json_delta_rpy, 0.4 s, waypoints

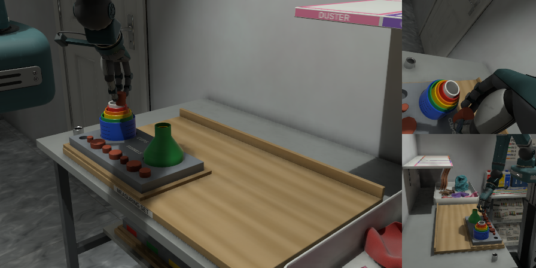R 443 307 184, 3 2 -100, 80 60 4, 21, tips 15 29 124, 21 63 125, 4 66 125. Base. Camera -62 -587 477, 61 71 -37, 76 -65 1

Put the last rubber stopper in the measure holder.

{"arm": {"position": {"x": -35.0, "y": 67.8, "z": -17.5}, "rotation": {"roll": 0.5, "pitch": 0.0, "yaw": 8.0}, "grip": 0.06, "thumb": {"thumb_x": 0.1, "thumb_y": 6.9, "thumb_z": -1.8}, "index": {"index_x": -0.3, "index_y": -4.4, "index_z": -1.1}, "middle": {"middle_x": 0.4, "middle_y": -2.4, "middle_z": -0.9}}, "base": {"forward": 0.2, "left": 0.0, "turn_left": 0.0}}
